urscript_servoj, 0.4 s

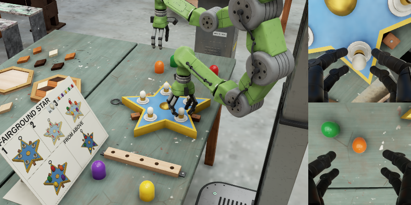R joints 22 19 34 53 130 135 18, 559 -388 176, 0 0 -100, 0 100 0, 82, tips 18 -49 147, 18 49 147, -18 49 147, -18 -49 147. L joints -35 -30 41 92 134 128 -157, 318 35 84, 0 1 -100, -82 -57 0, 40, tips 19 28 146, 18 -29 146, -18 -28 146, -18 28 146. Torso joints 824. Base. Camera 30 1187 941, 28 -77 -57, -94 -34 0
servoj([0.3785, 0.3326, 0.5895, 0.9303, 2.2653, 2.3528, 0.3156]) # right
rq_move(90) # right
set_thumb([0.018, -0.049, 0.147]) # right
set_index([0.018, 0.049, 0.147]) # right
set_middle([-0.018, 0.049, 0.147]) # right
set_ring([-0.018, -0.049, 0.147]) # right
servoj([-0.6029, -0.5285, 0.7146, 1.5981, 2.3352, 2.2425, -2.7347]) # left
rq_move(174) # left
set_thumb([0.019, 0.028, 0.146]) # left
set_index([0.018, -0.029, 0.146]) # left
set_middle([-0.018, -0.028, 0.146]) # left
set_ring([-0.018, 0.028, 0.146]) # left
set_torso([0.824])
set_base([0.000, 0.000, 0.0000])

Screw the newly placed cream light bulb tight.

rq_move(89) # right
servoj([-0.6003, -0.4992, 0.6511, 1.6490, 2.3173, 2.2770, -2.2097]) # left
rq_move(175) # left
set_thumb([0.019, 0.027, 0.146]) # left
set_index([0.018, -0.028, 0.146]) # left
set_middle([-0.018, -0.029, 0.146]) # left
set_ring([-0.018, 0.029, 0.146]) # left
set_base([0.000, 0.000, -0.0001])
